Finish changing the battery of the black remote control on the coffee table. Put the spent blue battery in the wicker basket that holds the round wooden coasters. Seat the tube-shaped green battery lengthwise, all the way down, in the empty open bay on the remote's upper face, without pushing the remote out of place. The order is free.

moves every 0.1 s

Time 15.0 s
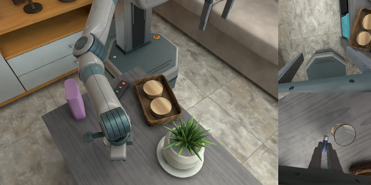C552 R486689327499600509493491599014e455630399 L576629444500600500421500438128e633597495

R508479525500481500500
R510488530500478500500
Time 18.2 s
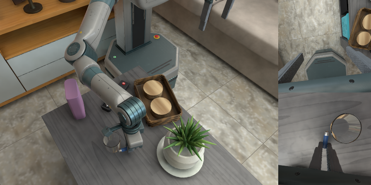C552 R494700336496600498467501594013e444641404 L576629444500600500421500438128e633597495

R530458536501501500500
R533464544e498494499
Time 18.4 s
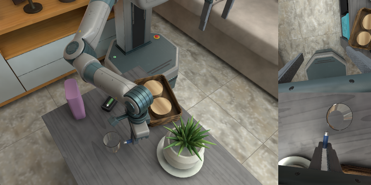C552 R499693343496600497467501594013e443640404 L576629444500600500421500438128e633597495

R535473551e495490499
R535480555e494486498
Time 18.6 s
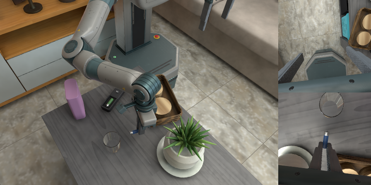C552 R505689351495600497467501595013e442638404 L576629444500600500421500438128e633597495

R536486559e498487497
R535491560501501500500e501489497
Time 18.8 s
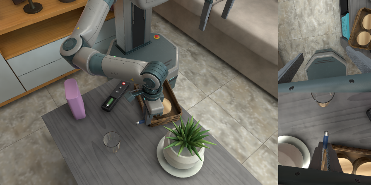C552 R511687361495600497467501595013e441636404 L576629444500600500421500438128e633597495

R535496560e504493497
R535499560e510492495
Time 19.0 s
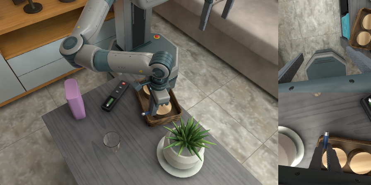C552 R517686371495600497468501595013e441634403 L576629444500600500421500438128e633597495

R536503561e514498495
R536505560
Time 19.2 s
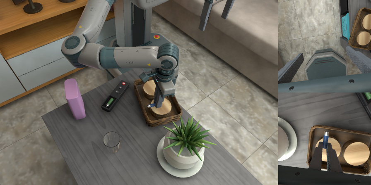C552 R522687382495600497468501595013e443633402 L576629444500600500421500438128e633597495

R536509558501501499500e525505495
R535511555e526504495
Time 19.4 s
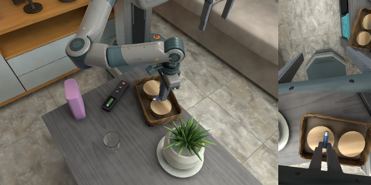C552 R528689391495600497469501595013e447634402 L576629444500600500421500438128e633597495

R529513545e525504496
R523512534
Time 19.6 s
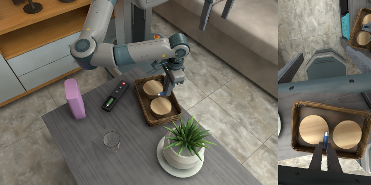C552 R533691399496600498469501595013e451634401 L576629444500600500421500438128e633597495

R514508520501500500500
hold
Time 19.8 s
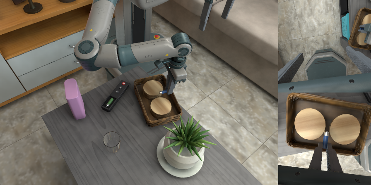C552 R535693402496600498469500595013e454636401 L576629444500600500421500438128e632597495

hold
hold
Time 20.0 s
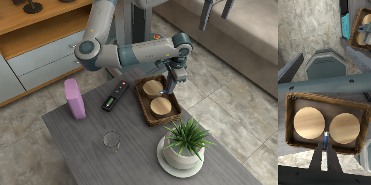C552 R536693403496600499469500595013e455636401 L576629444500600500421500438128e632597495

hold
hold
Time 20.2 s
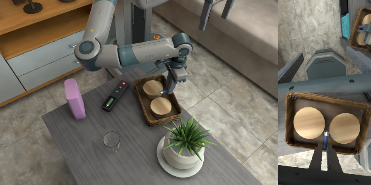C552 R536693403496600499469500595013e455636401 L576629444500600500421500438128e632597495

hold
R501499500
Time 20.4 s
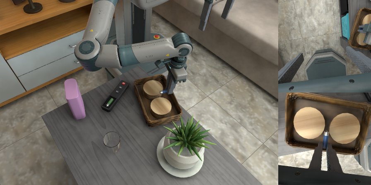C552 R536693403496600499469500595013e455636401 L576629444500600500421500438128e633597495

hold
hold
